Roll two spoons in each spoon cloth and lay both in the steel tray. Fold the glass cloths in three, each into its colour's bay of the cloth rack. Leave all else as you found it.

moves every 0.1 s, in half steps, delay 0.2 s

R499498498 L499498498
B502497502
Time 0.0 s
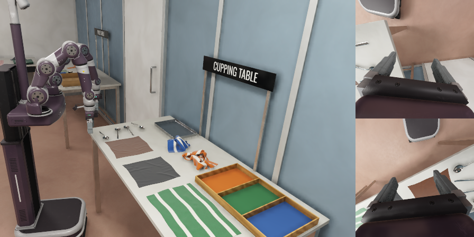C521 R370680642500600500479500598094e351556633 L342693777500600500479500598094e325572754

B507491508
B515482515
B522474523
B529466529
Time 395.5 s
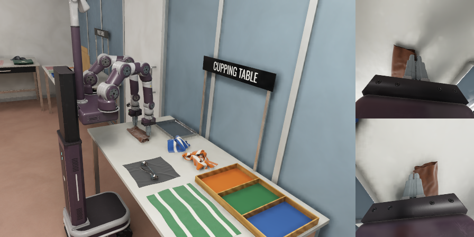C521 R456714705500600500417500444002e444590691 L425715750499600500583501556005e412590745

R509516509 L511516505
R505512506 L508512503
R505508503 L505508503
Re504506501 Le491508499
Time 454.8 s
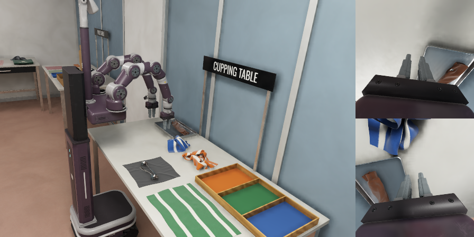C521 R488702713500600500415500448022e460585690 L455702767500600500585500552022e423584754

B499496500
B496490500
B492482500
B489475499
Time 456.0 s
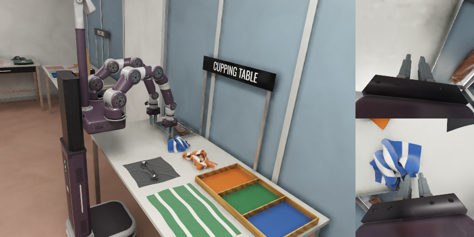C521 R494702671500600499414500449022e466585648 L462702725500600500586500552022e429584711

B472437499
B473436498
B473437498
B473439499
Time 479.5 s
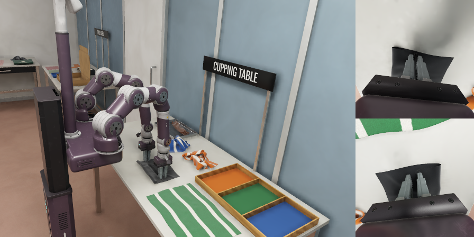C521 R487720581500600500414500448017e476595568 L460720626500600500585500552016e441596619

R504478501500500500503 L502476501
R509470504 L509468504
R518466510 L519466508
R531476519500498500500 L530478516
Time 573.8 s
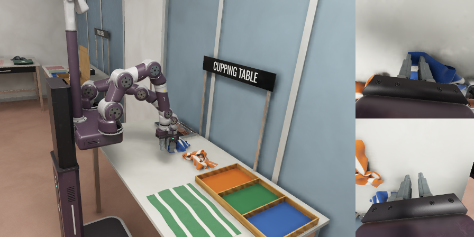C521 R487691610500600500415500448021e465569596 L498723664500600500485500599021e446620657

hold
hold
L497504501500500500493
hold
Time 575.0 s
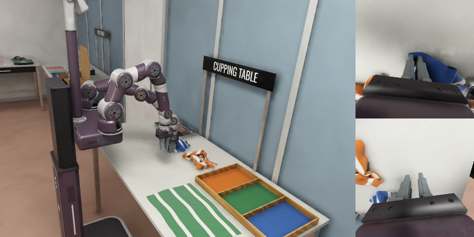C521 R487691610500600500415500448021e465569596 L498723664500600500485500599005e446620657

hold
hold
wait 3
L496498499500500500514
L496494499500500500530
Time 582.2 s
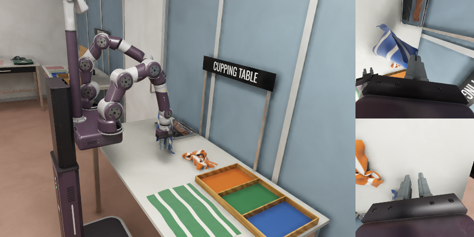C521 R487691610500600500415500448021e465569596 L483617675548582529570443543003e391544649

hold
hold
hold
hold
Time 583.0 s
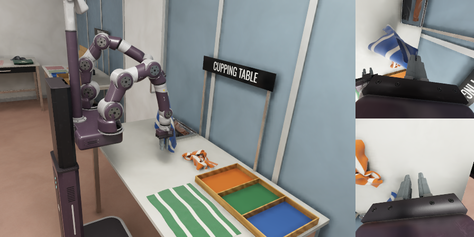C521 R487691610500600500415500448021e465569596 L483617675549582530570443543003e391544649

hold
hold
hold
hold
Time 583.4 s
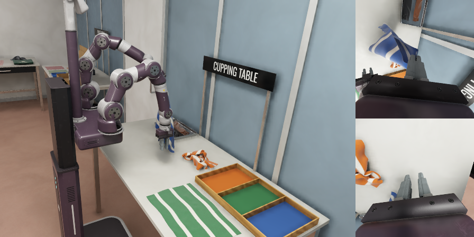C521 R487691610500600500415500448021e465569596 L483617675549582530570443543003e391544649

hold
hold
hold
hold
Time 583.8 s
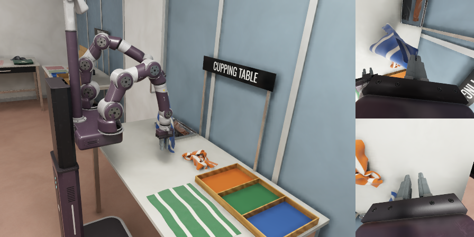C521 R487691610500600500415500448021e465569596 L483617675549582530570443543003e391544649

hold
hold
hold
hold
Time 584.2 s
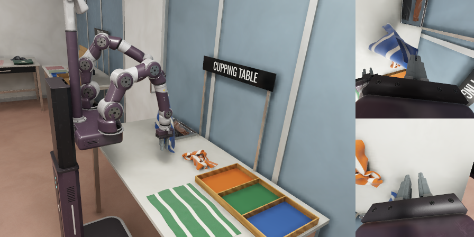C521 R487691610500600500415500448021e465569596 L483617675549582530570443543003e391544649

hold
hold
hold
hold
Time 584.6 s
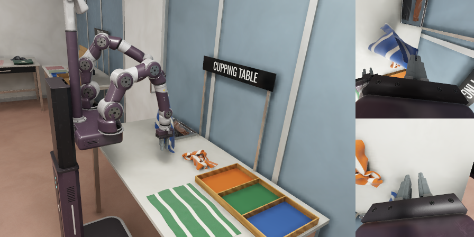C521 R487691610500600500415500448021e465569596 L483617675549582530570443543003e391544649

hold
hold
hold
hold
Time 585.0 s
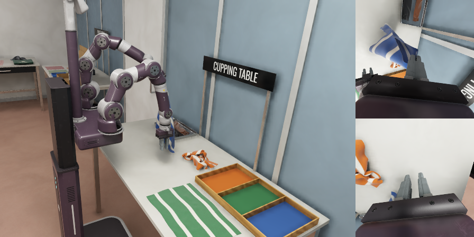C521 R487691610500600500415500448021e465569596 L483617675549582530570443543003e391544649

hold
hold
hold
hold
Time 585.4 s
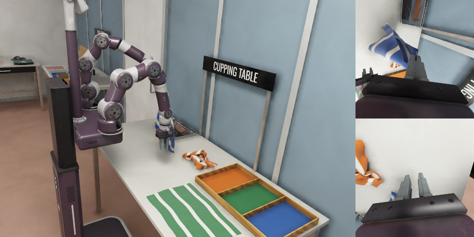C521 R487691610500600500415500448021e465569596 L483617675549582530570443543003e391544649

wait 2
R498492499e500494500 L497490501e500496500
R498478499e500480500 L497478501e500482500
R498464499e500468500 L497466498e500468500
R497454501e498458499 L497454498e500462500
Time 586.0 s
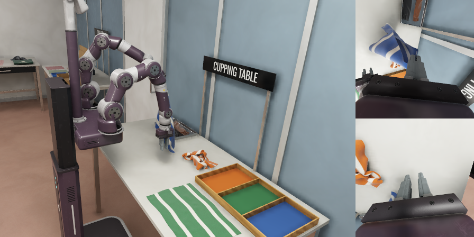C521 R487690610500600500415500448021e465567596 L484616675549582530570443542003e391542649

R497452501e497456498 L497450501e497460501
R498456499e498460499 L497456501e500462500
R498460499e500462500 L498460499e502464501
R498464499e502466501 L498464499e502464501
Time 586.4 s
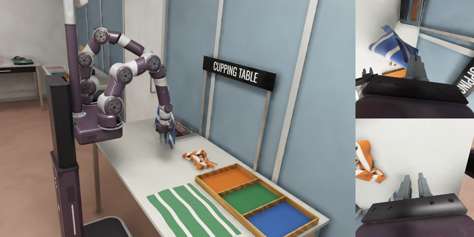C521 R487680610500600500415500448021e464557595 L483606675549582530570443543003e391534649

R498464499e502466501 L498464499e502464501
R497462501e500464500 L498462499e502464501
R497464501e502464501 L496462499e500464500
R498464499e502466501 L496462499e500464500
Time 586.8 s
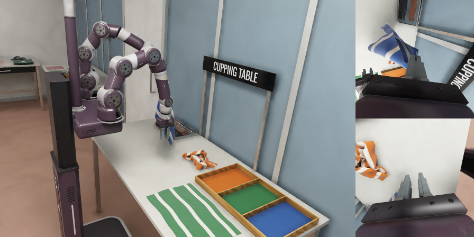C521 R487672610500600500415500448021e464549595 L484598675549582530570443543003e391526649

R498462499e500464500 L497462501e502464501
R498462499e500464500 L498464499e502464501
R498472499e505470503 L498470499e504466501
R497486501e507484505 Le504476501
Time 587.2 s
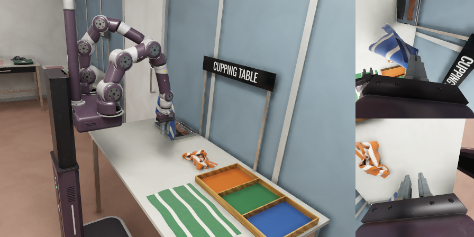C521 R487664610500600500415500448021e464541595 L483590675549582530570443543003e391517649

R497494501
hold
hold
L497494498
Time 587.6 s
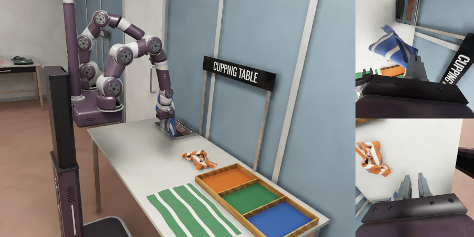C521 R487661610500600500415500448021e465539596 L484588675549582530570443543003e391514649

hold
R498498499
hold
hold
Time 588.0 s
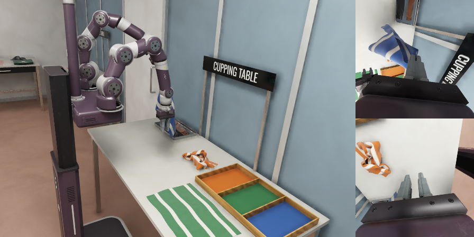C521 R487661610500600500415500448021e465539596 L483587675549582530570443543003e391514649

hold
hold
hold
R497498501501502498504 L497498501498496499500
R499498502503504495500 L497500501495492497500
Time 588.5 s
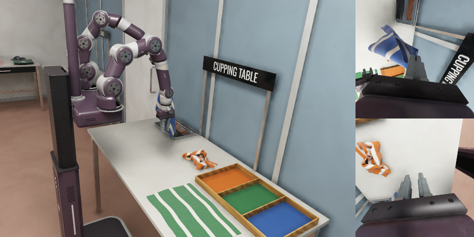C521 R487661610500600500415500448021e465539596 L484587675549582530570443543003e391514649

R496496502505508493500 L497500498491488496500
R495496504506510492500 L497500498489482495500
R497496505510512490500 L496502499486476493500
R498494506511514488500 L496502499484474491500
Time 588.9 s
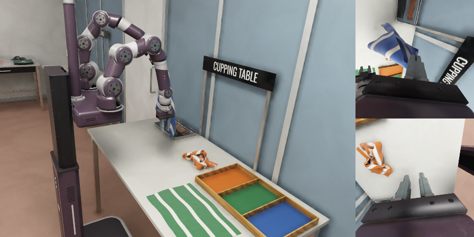C521 R486661610504600502412504452025e463538596 L484587675549582529565444551003e391515649

R497494505511514488500 L497502498484472491500
R498494506512514486505 L498502499484472491500
R498496506512514486500 L497502501482472490500
R497494508512512489504 L496502499482472490500
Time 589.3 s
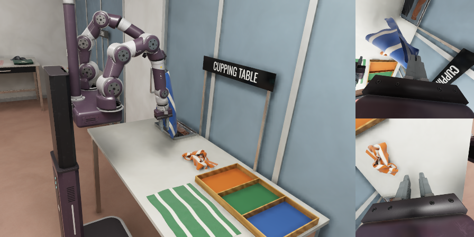C521 R486660612513599509409516462025e461537595 L483589675548583529549447569003e392515649

R497494508514512490500 L496504499482472490500
R495496507515514489500 L497504498484470491500
R497496508513514487500 L497502498484470491500
R497496508514514490500 L497504498482472490500
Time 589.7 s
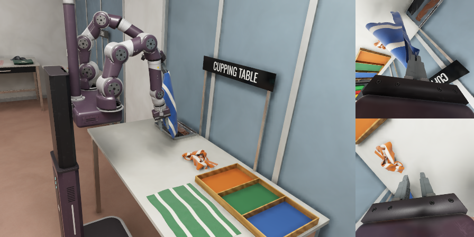C521 R486659613523596517407527474029e459537594 L483590675547583529528455585003e392516649

R497494508516514491505 L497504498482472490500
R497494508515512489504 L496502499484472491500
R497496505514512490500 L496502499484472491500
R498496506516512491500 L497502501482472490500
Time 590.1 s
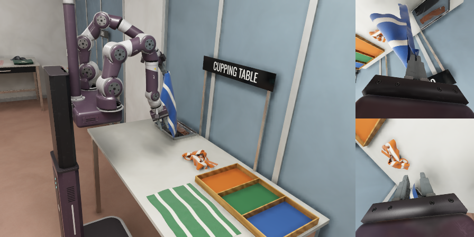C521 R486659615533591525408537488033e457538594 L483591674547584528505465594003e393516650

R497496508518512491500 L497502501482472490500
R494494508517512492500 L498504499484470491500
R496494509517510492500 L497504498484470491500
R496494509519510494503 L497504498484472491500
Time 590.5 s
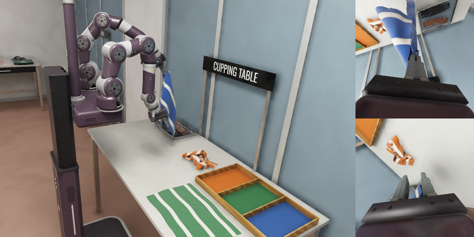C521 R486658617542585532410544501033e456540595 L483592675546584528482478596003e393517650

R495494511518512495500 L498502499484472491500
R495494511518512495500 L498502499484470491500
R495496511518510498500 L497504501484470491500
R495494514520510499500 L497504498484472491500
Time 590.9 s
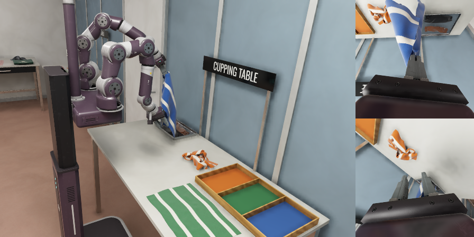C521 R485657620548578539413546516036e456543596 L483593674545585528460492591003e394517650

R495494514521510497500 L497502498484472491500
R494494513519510496506 L497502501484472491500
R494492513518510498500 L497504501484472491500
R494492513520510499497 L498504499484470491500
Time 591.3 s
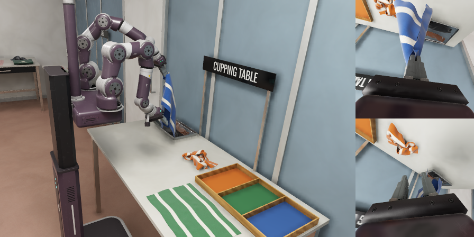C521 R485656623554570547416544531042e455547597 L483594675544585527438508578003e394518650

R495494511522508500500 L498504499484470491500
R495494511522508500500 L497504498484472491500
R497494512520508499500 L497502498485472490500
R494494513520506499500 L497502498485470490500
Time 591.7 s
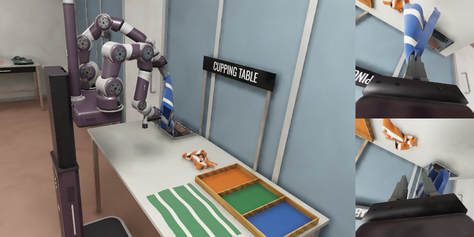C521 R484655625557563553418539542039e455550599 L483596675544586526424519563003e395519650

R494492513522506500500 L497504498484470491500
R494492513522508500503 L497502498486470493500
R495496514522506500500 L497502501486470493500
R497496512521506502500 L497504501484472491500
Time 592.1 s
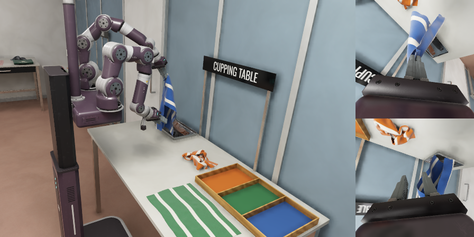C521 R483654628560554559421531552039e454555601 L483597674544586526414531541003e395519650

R495494511522506503500 L498504499484472491500
R494492513523504501500 L497502498484470491500
R494494513521504502500 L497502498484470491500
R495494511521504502500 L498502499487472491500
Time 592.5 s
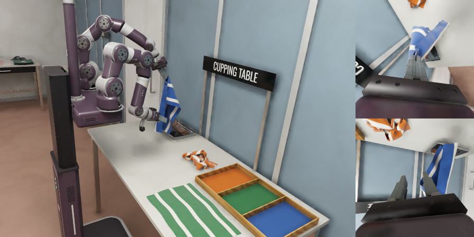C521 R483653632562545564423520560042e454560602 L483598674543586526410540516003e395520650

R494494508521502502505 L497502501488474492500
R496494509518502502500 L496502499487476494500
R495494507513502502500 L498500499489480495500
R495496504512502501500 L498498499493486495500
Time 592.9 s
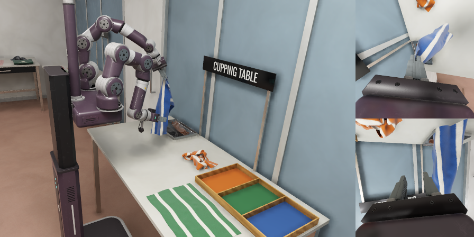C521 R482652634563536569424508565047e454564603 L483599675543586526412546492003e396521650

R497496505509502501500 L498500499495490497500
R498498503506500502500 L497500498495492497500
R499498502503500499503
R498498499
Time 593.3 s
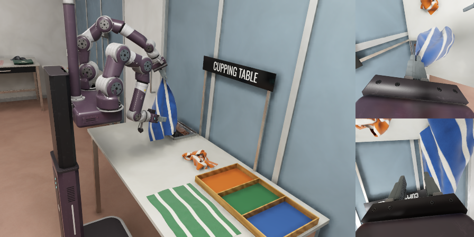C521 R482651636563532571425502566047e453566604 L483599675543587526415548480003e396521650

R497498498500500500494
hold
hold
hold
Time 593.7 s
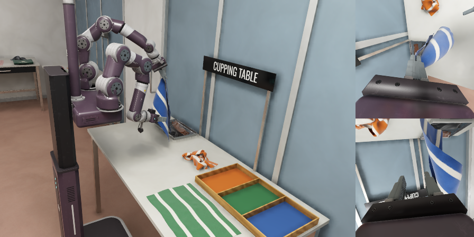C521 R482651636563531571425502566044e453566604 L483599674543587525415548479003e396521650

hold
L498498499500498500500
hold
hold
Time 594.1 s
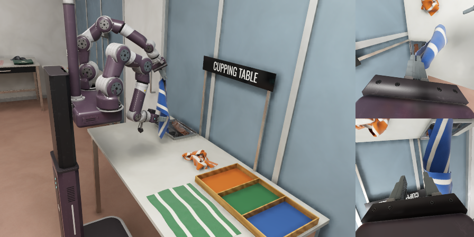C521 R482651636563531571425502566044e453566604 L483599675543587525415548479003e396521650

hold
hold
hold
hold
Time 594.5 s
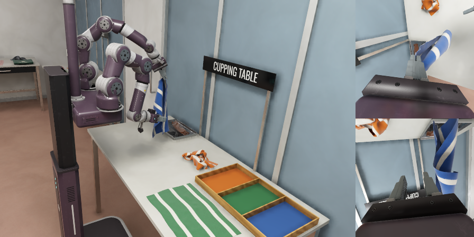C521 R482651636563531571425502566044e453566604 L483599674543587526415548478003e396521650

hold
hold
hold
hold
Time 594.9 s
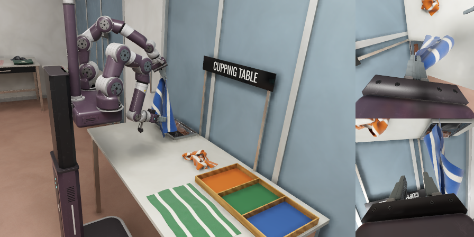C521 R482651636563531571425502566044e453566604 L483599675543587526415548478003e396521650

hold
hold
hold
hold
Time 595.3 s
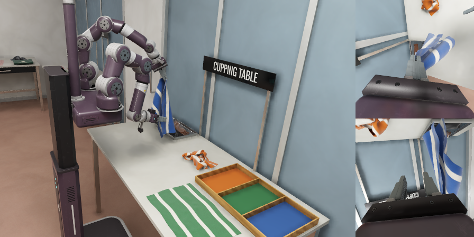C521 R482651636563531571425502566044e453566604 L483599674543587526415548478003e396521650

hold
hold
hold
hold
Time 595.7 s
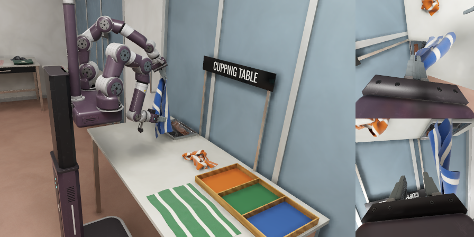C521 R482651636563531571425502566044e453566604 L483599674543587526415548478003e396521650

hold
hold
hold
hold
